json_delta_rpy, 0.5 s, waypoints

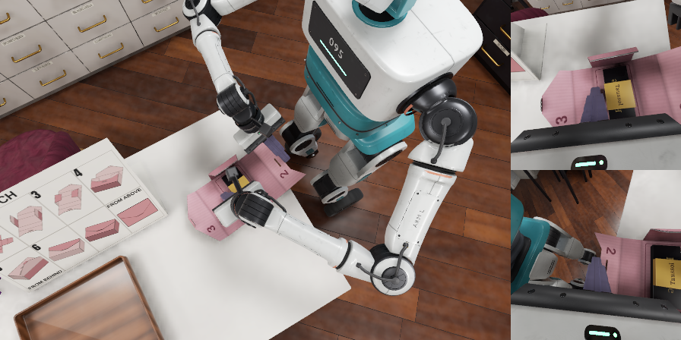R 281 55 877, -32 46 -83, 95 16 -27, 0. L 483 74 858, 17 -44 -88, -98 -16 -11, 0. Base. Camera 482 313 1793, -11 -27 -95, -88 48 -3

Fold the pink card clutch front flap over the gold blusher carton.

{"right": {"position": {"x": 22.2, "y": 1.5, "z": 17.3}, "rotation": {"roll": 0.0, "pitch": 0.0, "yaw": -0.5}}, "left": {"position": {"x": -4.2, "y": -0.2, "z": -5.4}, "rotation": {"roll": 0.2, "pitch": 1.1, "yaw": -0.2}}}
